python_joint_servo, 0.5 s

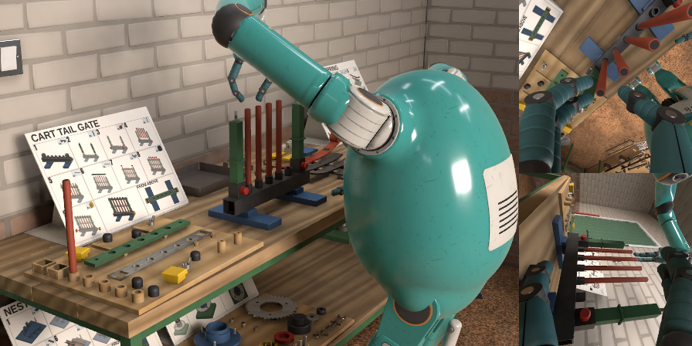R joints 69 81 -124 117 45 70 -10, 287 -174 961, 23 95 21, -23 -15 96, 126, tips 0 -75 146, 12 74 147, -12 74 147. L joints 128 46 -87 85 -59 94 -72, 442 50 1181, 2 2 -100, -73 -68 -3, 29, tips 0 24 146, 12 -23 146, -12 -23 147. Torso joints 481. Base. Camera -721 1568 1523, 58 -77 -28, -80 -60 -1
right.servo_j([1.213, 1.410, -2.165, 2.036, 0.785, 1.225, -0.182])
right.gripper.move(0.126)
right.move_thumb(0.000, -0.075, 0.146)
right.move_index(0.012, 0.074, 0.147)
right.move_middle(-0.012, 0.074, 0.147)
left.servo_j([2.233, 0.806, -1.518, 1.489, -1.026, 1.638, -1.256])
left.gripper.move(0.029)
left.move_thumb(0.000, 0.024, 0.146)
left.move_index(0.012, -0.023, 0.146)
left.move_middle(-0.012, -0.023, 0.147)
torso.move(0.481)
base.move(0.000, 0.000, 0.000)

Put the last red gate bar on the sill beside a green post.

right.servo_j([1.212, 1.408, -2.165, 2.034, 0.786, 1.226, -0.182])
left.servo_j([2.179, 1.093, -1.555, 1.603, -1.044, 1.663, -1.258])
left.gripper.move(0.031)
